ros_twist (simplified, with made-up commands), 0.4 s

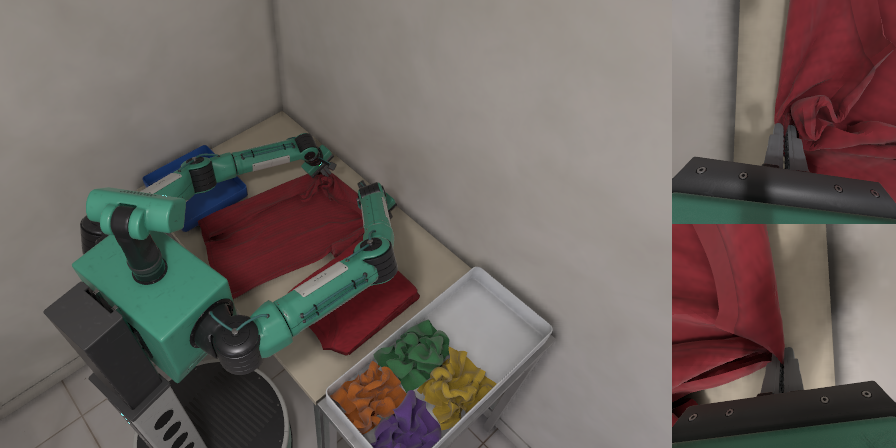R 814 -169 29, 36 -7 -93, 91 -19 37, 3. L 866 136 30, 41 -9 -91, -89 19 -42, 4. Base. Camera -226 -774 1543, 48 38 -79, 62 -78 0

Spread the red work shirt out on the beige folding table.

right_twist: {linear: {x: 0.003, y: -0.001, z: -0.004}, angular: {x: 0.00, y: 0.00, z: 0.00}}
right_gripper: {position: 0.000}
left_twist: {linear: {x: 0.004, y: -0.003, z: -0.002}, angular: {x: 0.00, y: 0.01, z: 0.00}}
left_gripper: {position: 0.000}
cmd_vel: {linear: {x: 0.000, y: 0.000}, angular: {z: 0.000}}
